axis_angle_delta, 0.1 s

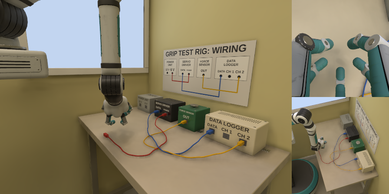R 429 -43 86, 40 62 -68, 67 -70 -25, 50, tips 0 -33 147, 31 -10 147, 19 26 146, -20 27 147, -32 -10 147. Camera 100 -670 315, 61 77 -20, 79 -62 1

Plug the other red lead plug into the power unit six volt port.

position: -4.3 -1.1 -1.2; rotation: -0.17 0.04 0.98 17.3; gripper: 5.0; index: 0.0 0.0 0.0; middle: -0.1 -0.1 0.0; ring: 0.0 0.0 0.0; little: 0.0 0.0 0.0
